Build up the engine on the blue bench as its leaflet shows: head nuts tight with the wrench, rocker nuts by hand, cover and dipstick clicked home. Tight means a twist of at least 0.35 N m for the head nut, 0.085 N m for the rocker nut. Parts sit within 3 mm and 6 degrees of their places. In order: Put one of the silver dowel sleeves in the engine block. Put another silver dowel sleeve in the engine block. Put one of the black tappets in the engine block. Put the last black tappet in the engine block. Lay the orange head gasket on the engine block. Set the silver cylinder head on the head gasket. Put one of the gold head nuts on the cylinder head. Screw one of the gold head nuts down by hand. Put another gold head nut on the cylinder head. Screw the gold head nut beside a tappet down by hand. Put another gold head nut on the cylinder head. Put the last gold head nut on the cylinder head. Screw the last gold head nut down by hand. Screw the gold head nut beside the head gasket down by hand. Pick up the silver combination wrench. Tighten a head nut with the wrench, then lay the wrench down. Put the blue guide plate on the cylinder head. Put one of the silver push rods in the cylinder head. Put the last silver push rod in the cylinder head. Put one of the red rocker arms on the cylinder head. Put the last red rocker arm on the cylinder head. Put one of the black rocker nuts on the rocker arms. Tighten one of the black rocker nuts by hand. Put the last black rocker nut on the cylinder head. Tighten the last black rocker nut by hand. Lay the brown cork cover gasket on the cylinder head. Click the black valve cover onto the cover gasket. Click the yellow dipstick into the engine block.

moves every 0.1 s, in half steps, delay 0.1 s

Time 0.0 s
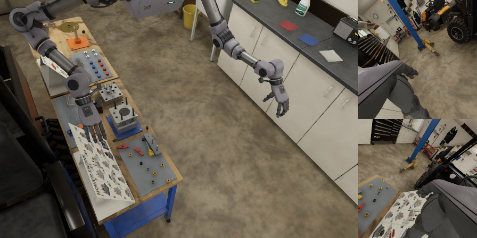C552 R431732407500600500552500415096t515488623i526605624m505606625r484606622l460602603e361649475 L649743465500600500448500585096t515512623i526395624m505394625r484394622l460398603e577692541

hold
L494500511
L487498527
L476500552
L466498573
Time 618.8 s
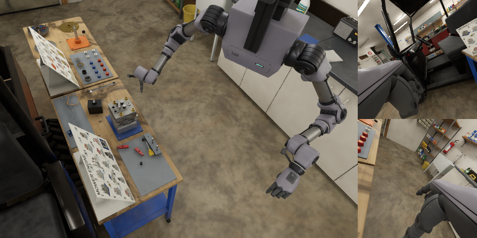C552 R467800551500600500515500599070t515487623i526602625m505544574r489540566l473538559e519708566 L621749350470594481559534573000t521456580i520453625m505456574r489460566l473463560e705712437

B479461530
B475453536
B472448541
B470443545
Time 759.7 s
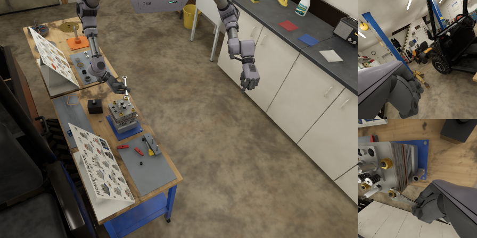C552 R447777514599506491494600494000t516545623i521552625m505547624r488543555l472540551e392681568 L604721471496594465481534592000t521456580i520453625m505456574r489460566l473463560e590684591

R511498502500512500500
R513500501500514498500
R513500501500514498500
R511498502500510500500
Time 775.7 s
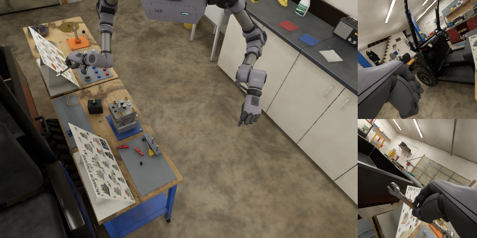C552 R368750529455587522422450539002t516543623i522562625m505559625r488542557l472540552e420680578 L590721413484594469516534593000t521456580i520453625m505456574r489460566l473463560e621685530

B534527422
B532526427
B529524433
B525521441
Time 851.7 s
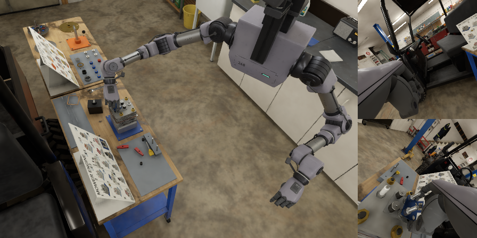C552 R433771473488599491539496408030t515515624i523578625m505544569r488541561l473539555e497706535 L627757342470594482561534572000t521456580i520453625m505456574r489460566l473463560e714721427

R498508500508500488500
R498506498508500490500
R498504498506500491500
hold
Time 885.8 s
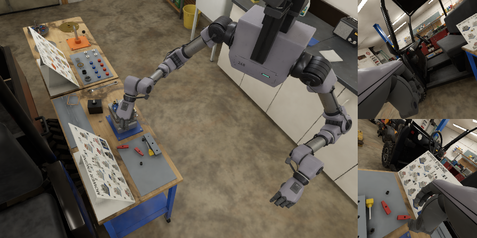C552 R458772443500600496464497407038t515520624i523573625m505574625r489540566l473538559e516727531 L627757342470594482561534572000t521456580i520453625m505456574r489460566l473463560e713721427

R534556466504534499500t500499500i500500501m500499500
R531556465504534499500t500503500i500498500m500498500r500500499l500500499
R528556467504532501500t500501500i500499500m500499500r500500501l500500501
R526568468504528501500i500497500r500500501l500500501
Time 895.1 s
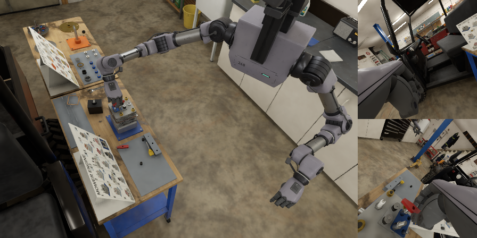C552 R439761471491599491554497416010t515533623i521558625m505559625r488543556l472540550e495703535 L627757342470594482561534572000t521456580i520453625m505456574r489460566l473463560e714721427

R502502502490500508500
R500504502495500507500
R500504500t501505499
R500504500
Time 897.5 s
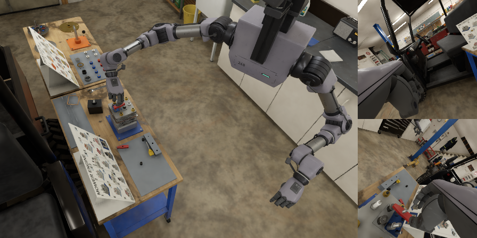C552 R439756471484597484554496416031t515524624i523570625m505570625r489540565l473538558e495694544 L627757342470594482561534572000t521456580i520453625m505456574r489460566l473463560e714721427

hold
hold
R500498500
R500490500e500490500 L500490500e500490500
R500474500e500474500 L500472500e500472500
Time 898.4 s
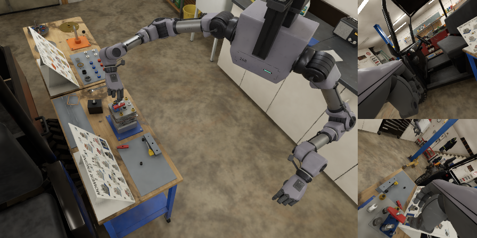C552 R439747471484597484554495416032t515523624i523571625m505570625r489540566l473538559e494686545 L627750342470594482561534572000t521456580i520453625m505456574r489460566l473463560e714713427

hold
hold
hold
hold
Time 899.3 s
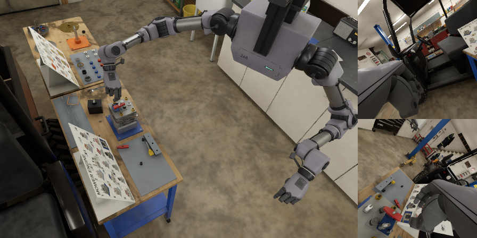C552 R437746470483598486548496412032t515523624i523571625m505570625r489540566l473538559e495685543 L627746342470594482561534572000t521456580i520453625m505456574r489460566l473463560e714710427

R468528476505536497500
R472530475505538495500
R478530474505536495500
R480530474505536493500
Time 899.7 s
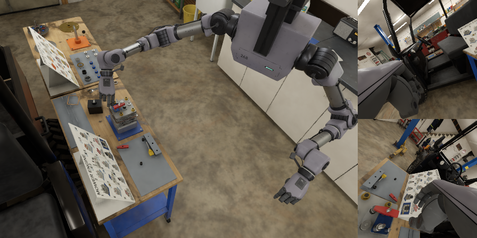C552 R431752465485599494524498403032t515523624i523571625m505570625r489540566l473538559e497694536 L627746342470594482561534572000t521456580i520453625m505456574r489460566l473463560e714710427

R486528472506536491500
R490528473506536491500
R496528470506536491500
R500528469506536491500
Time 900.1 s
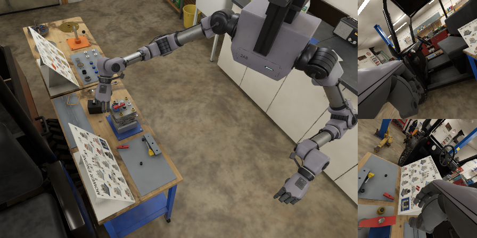C552 R428758460491600501498501400032t515523624i523571625m505570625r489540566l473538559e499702526 L627746342470594482561534572000t521456580i520453625m505456574r489460566l473463560e714710427

R502528469506536489500
R504526471506534489500
R508526472505534487500
R510526469505534487500
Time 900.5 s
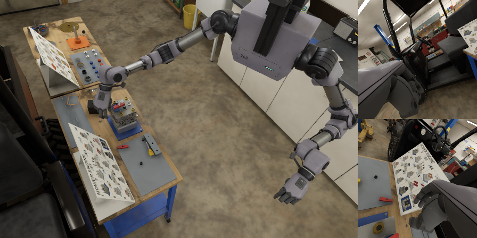C552 R429763454501600506474506404032t515523624i523571625m505570625r489540566l473538559e502707517 L627746342470594482561534572000t521456580i520453625m505456574r489460566l473463560e714710427

R514526470505534487500
R516524472506534489500
R517524476508534488500
R519524473507534486500
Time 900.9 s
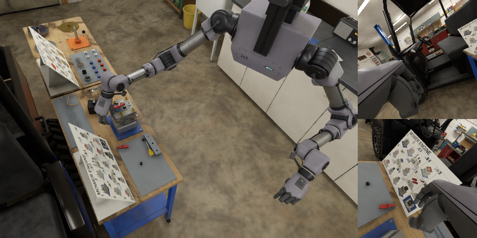C552 R433769448512599508452513413032t515523624i523571625m505570625r489540566l473538559e505712509 L627746342470594482561534572000t521456580i520453625m505456574r489460566l473463560e714710427

R519522473505534487500
R522522477506534489500
R522522479508534488500
R524520477508534488500
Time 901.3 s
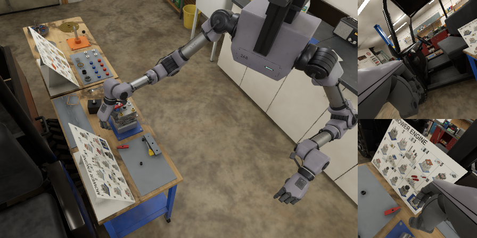C552 R437773443524597508434523429032t515523624i523571625m505570625r489540566l473538559e508715502 L627747342470594482561534572000t521456580i520453625m505456574r489460566l473463560e714710427

R522518479506534491500
R527522484508536490500
R528522486508534490500
R525520484508534490500
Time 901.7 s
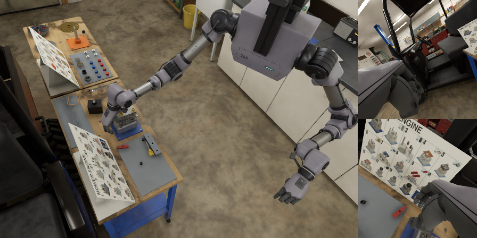C552 R443777439533594506420531448032t515523624i523571625m505570625r489540566l473538559e512717496 L627746342470594482561534572000t521456580i520453625m505456574r489460566l473463560e714710427

R524520489507534492500
R527520490507536494500
R527520492509536494500
R527520492509536494500
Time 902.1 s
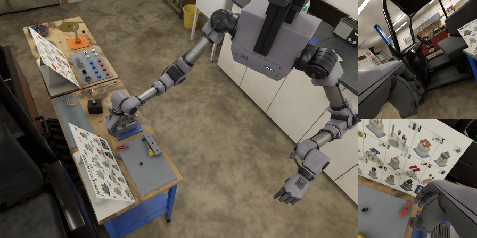C552 R448781437539592501412538472032t515523624i523571625m505570625r489540566l473538559e517719491 L627746342470594482561534572000t521456580i520453625m505456574r489460566l473463560e714710427

R525520495509534494500
R526520498509534494500
R526520498509536496500
R527520500510536498500
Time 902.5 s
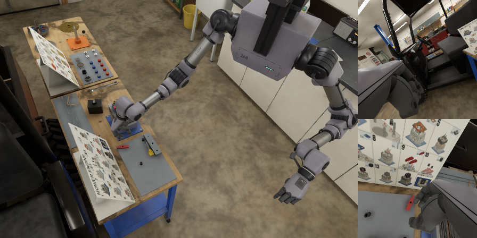C552 R454785436543590496410543497032t515523624i523571625m505570625r489540566l473538559e521721487 L627746342470594482561534572000t521456580i520453625m505456574r489460566l473463560e714710427

R527520502510536498500
R526518505510534500500
R524518505510534500500
R524518507511536502500
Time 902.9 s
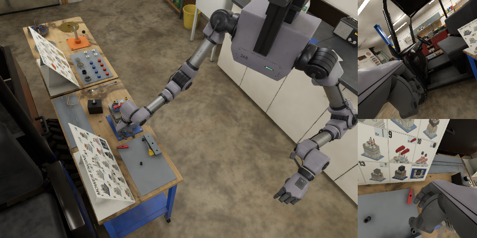C552 R459789436542590491413543523032t515523624i523571625m505570625r489540566l473538559e525723485 L627746342470594482561534572000t521456580i520453625m505456574r489460566l473463560e714710427

R524518509511536502500
R525518513511536504500
R525516513511534504500
R526514515511534506500
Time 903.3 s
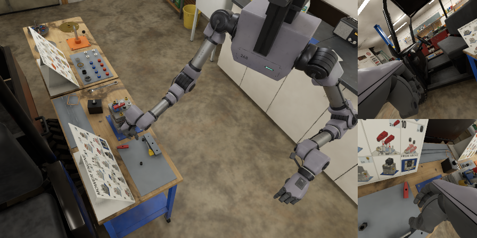C552 R464793438537592488421538548032t515523624i523571625m505570625r489540566l473538559e529724483 L627746342470594482561534572000t521456580i520453625m505456574r489460566l473463560e714710427

R524514517511534506500
R525516519512534508500
R525516521512534508500
R525514523512534508500
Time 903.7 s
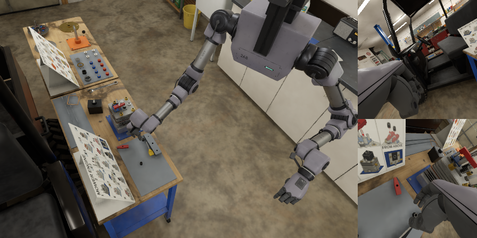C552 R469796442529595487434530569032t515523624i523571625m505570625r489540566l473538559e533726482 L627746342470594482561534572000t521456580i520453625m505456574r489460566l473463560e714710427

R523512524512534510500
R524512526513532512500
R524512528513532512500
R526510527513532514500
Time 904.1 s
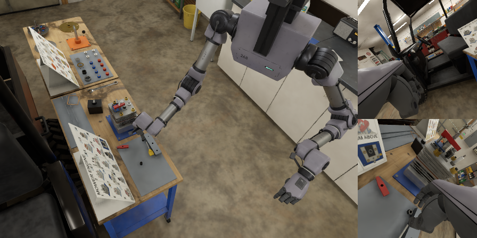C552 R473799447519598489451519585032t515523624i523571625m505570625r489540566l473538559e537727482 L627746342470594482561534572000t521456580i520453625m505456574r489460566l473463560e714710427

R524506528513532514500
R525506529513530514500
R522506528513528514500
R520504524513524512500
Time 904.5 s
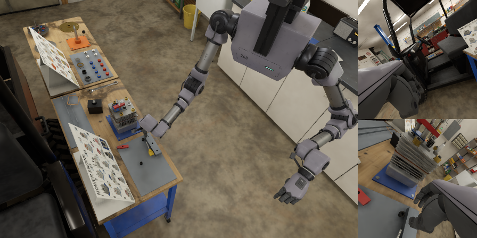C552 R478800453507600495470507595032t515523624i523571625m505570625r489540566l473538559e541729483 L627746342470594482561534572000t521456580i520453625m505456574r489460566l473463560e714710427

R514504517508518510500
R509502514506512507500
R506502509503506503500
hold
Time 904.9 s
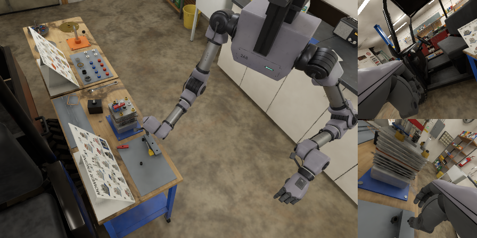C552 R481801457501600500482500598032t515523624i523571625m505570625r489540566l473538559e544729483 L627746342470594482561534572000t521456580i520453625m505456574r489460566l473463560e714710427

hold
B501499500
B508496500
B521492500
B536486500
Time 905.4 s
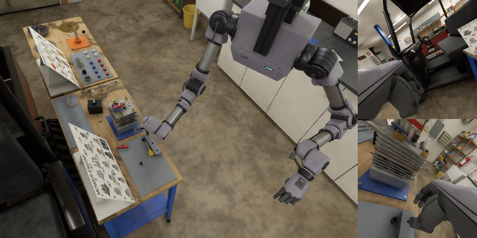C552 R480801457501600500482500598032t515523624i523571625m505570625r489540566l473538559e543729483 L627747342470594482561534572000t521456580i520453625m505456574r489460566l473463560e713710426

B547482500
B554479500
R500500500 B556479500
B551481500
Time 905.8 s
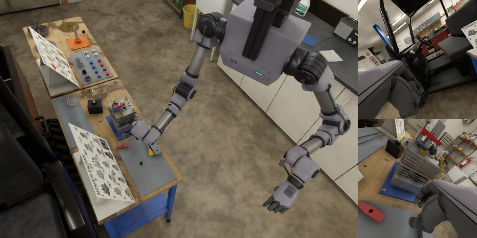C552 R464801446500600500482500598032t515523624i523571625m505570625r489540566l473538559e527729472 L611747331470594482561534572000t521456580i520453625m505456574r489460566l473463560e697710416

B541484500
B529489500
B513495500
hold
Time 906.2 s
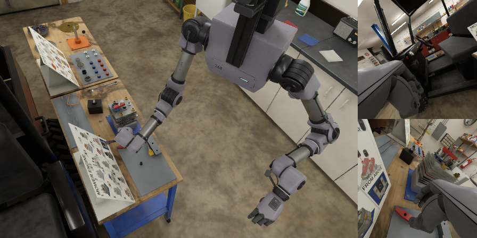C552 R448801435500600500482500598032t515523624i523571625m505570625r489540566l473538559e511729461 L594746320470593482561534572000t521456580i520453625m505456574r489460566l473463560e681710405

hold
hold
hold
hold
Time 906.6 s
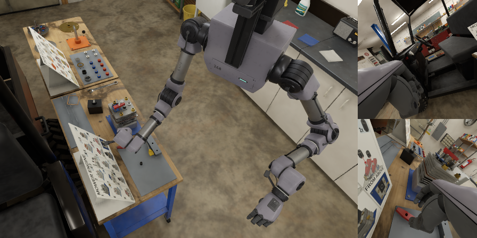C552 R448801435501600500482500598032t515523624i523571625m505570625r489540566l473538559e511729461 L594746320470594482561534572000t521456580i520453625m505456574r489460566l473463560e681710405

hold
R500506500t500502500i500498500m500498500
R500512500t501504500i500499500
R502522500t500502500m500499500
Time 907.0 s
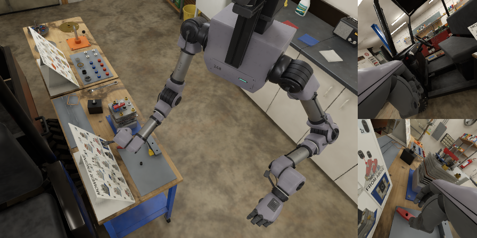C552 R448802435500600500482500598032t515523624i523570625m505570625r489540566l473538559e511729461 L594746320470594482561534572000t521456580i520453625m505456574r489460566l473463560e681710404

R502526500t500501500
R502530500i500499500
R500530500
R500528500m500499500
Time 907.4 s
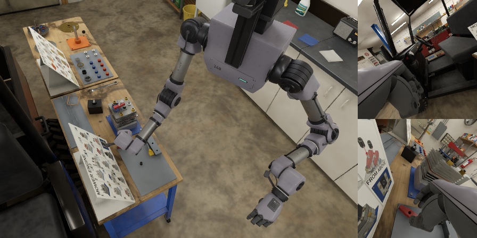C552 R448807435501600501482500598028t515526624i522569625m505569625r489540566l473538559e510729459 L594746320470594482561534572000t521456580i520453625m505456574r489460566l473463560e681710404

R502528500
R502522500
R500514500
hold
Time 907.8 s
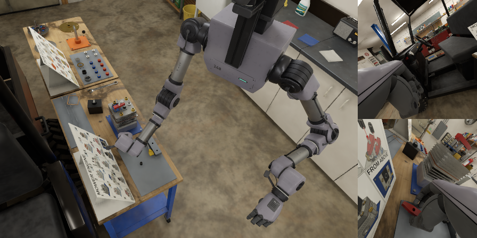C552 R448812435501600500482500598027t515526624i522569625m505568625r489540566l473538559e508727456 L594746320470594482561534572000t521456580i520453625m505456574r489460566l473463560e681710404

R500502502
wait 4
R502500500
hold
R502500500
hold
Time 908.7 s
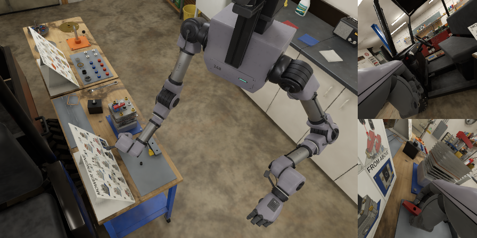C552 R449813435501600500482500598027t515526624i522569625m505568625r489540566l473538559e508727456 L594746320470594482561534572000t521456580i520453625m505456574r489460566l473463560e681710404

hold
Rt500503500i500497500m500497500
Rt500505500i500496500m500495500
Ri500496500
Rt500504500i500496500m500495500
Rt500504500i500496500m500495500
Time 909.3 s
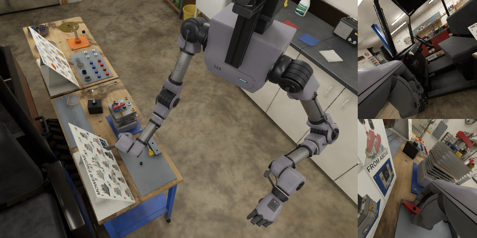C552 R449813435501600500482500598019t515530624i522565625m505563625r489540566l473538559e508727456 L594746320470594482561534572000t521456580i520453625m505456574r489460566l473463560e681710404

Rt500504500i500496500m500495500
Rt500499500i500496500m500501500
Rm500501500
Rt500505499i500499500m500497499
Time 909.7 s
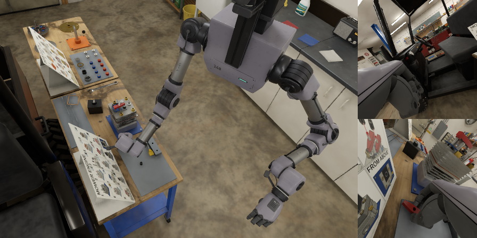C552 R449813435500600500482500598015t515531625i522561625m505561626r489540566l473538559e508727456 L594746320470594482561534572000t521456580i520453625m505456574r489460566l473463560e681710404

Rt501512497i500498499m500494498r500500497l500500498
hold
Ri500496498r500500497l500500498
Rm500495498r500500497l500500498
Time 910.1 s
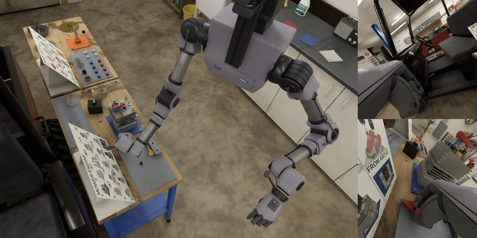C552 R449813435501600500482500598013t515533624i522561625m505560625r489540563l473538557e508727456 L594746320470594482561534572000t521456580i520453625m505456574r489460566l473463560e681710404

Rt501509498l500500498
Rr500500497l500500498
R500496500
R500488500r500501497l500501498
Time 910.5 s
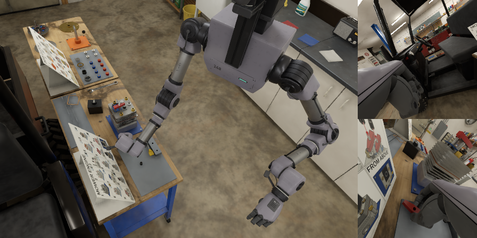C552 R449813435501600500482500598013t515533625i522561625m505560625r489540560l473538555e508727456 L594746320470594482561534572000t521456580i520453625m505456574r489460566l473463560e681710404

R500476500
R500466500
R500458500i500496499r500501498l500501498
R500456500
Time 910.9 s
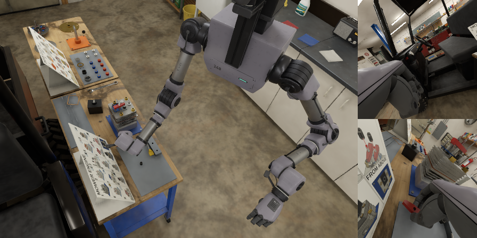C552 R449808435500600500482500598013t515533625i522561625m505560625r488541557l473539553e510728458 L594746320470594482561534572000t521456580i520453625m505456574r489460566l473463560e681710404

R498456500
R498458500
R500462500
R500474500
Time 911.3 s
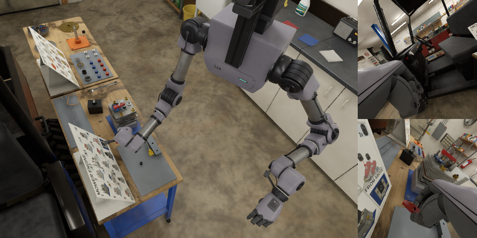C552 R448798435500600500482500598013t515533625i522561625m505560625r488542556l472540552e512730462 L594746320470594482561534572000t521456580i520453625m505456574r489460566l473463560e681710404

R502486500
R500494500
hold
hold
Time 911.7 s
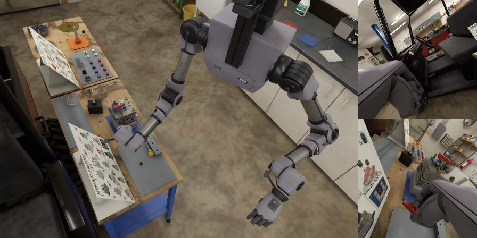C552 R449796435501600500482500598013t515533625i522561625m505560625r488542556l472540552e512730463 L594746320470594482561534572000t521456580i520453625m505456574r489460566l473463560e681710404

hold
B496502500
B486505500
B471511500
B458516500
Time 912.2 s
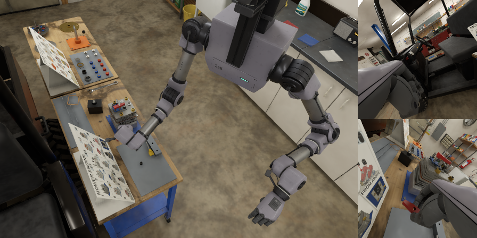C552 R451795437500600500482500598013t515533625i522561625m505560625r488542556l472540552e514730464 L597746322470594482561534572000t521456580i520453625m505456574r489460566l473463560e683710406

B448519500
B444521500
B446520500
B454518500
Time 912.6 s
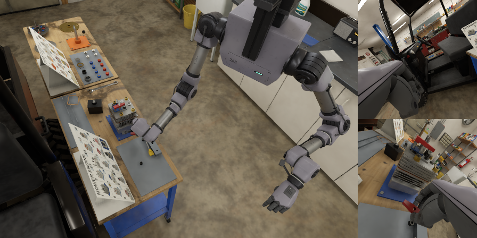C552 R470796450501600500482500598013t515533625i522561625m505560625r488542556l472540552e531730476 L616747335470594482561534572000t521456580i520453625m505456574r489460566l473463560e700710418

B466513500
B479508500
hold
hold
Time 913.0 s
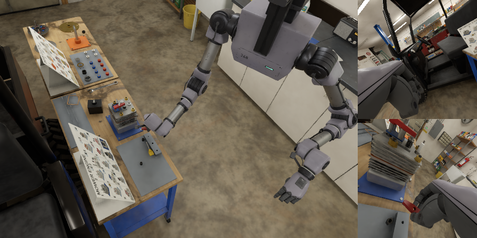C552 R482796458501600500482500598013t515533625i522561625m505560625r488542556l472540552e545730485 L628747343470594482561534572000t521456580i520453625m505456574r489460566l473463560e714710427

hold
hold
hold
hold
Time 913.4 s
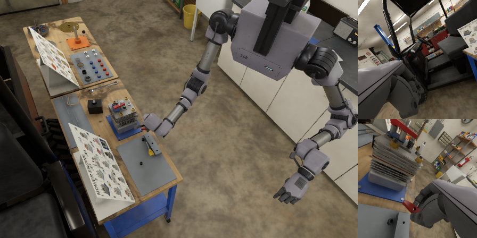C552 R481796458501600500482500598013t515533625i522561625m505560625r488542556l472540552e545730485 L627746343470594482561534572000t521456580i520453625m505456574r489460566l473463560e714710427

hold
R498496498500492500500
R495490497500484500500
R492484493500474500500
R488480492500468500500
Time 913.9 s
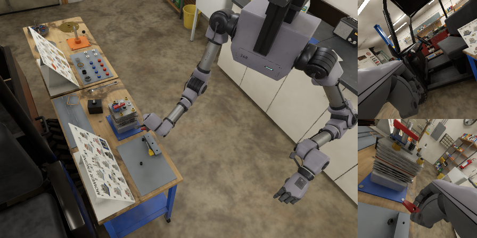C552 R481795457501600500477500597013t515533625i522561625m505560625r488542556l472540552e546731486 L627746343470594482561534572000t521456580i520453625m505456574r489460566l473463560e714710427

R488478492500462500500
R488478492500462500500
R488478492500462500500
R486478493500462500500
